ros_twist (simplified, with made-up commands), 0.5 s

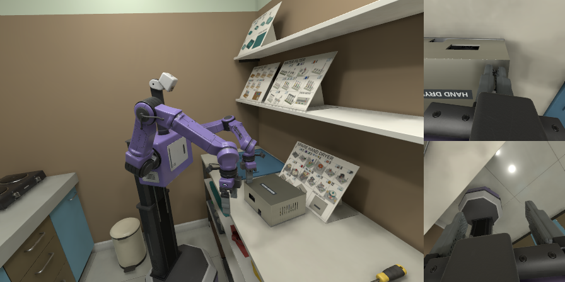R 501 -250 213, 0 0 -100, -1 -100 0, 94. L 515 74 136, 0 0 -100, -53 85 1, 8. Base. Camera 702 -876 682, -36 88 -30, 93 36 -8

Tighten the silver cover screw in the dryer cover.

right_twist: {linear: {x: 0.000, y: 0.000, z: 0.000}, angular: {x: 0.00, y: 0.00, z: 0.00}}
right_gripper: {position: 0.094}
left_twist: {linear: {x: -0.001, y: 0.000, z: 0.000}, angular: {x: 0.01, y: 0.00, z: -0.47}}
left_gripper: {position: 0.023}
cmd_vel: {linear: {x: 0.000, y: 0.000}, angular: {z: 0.000}}
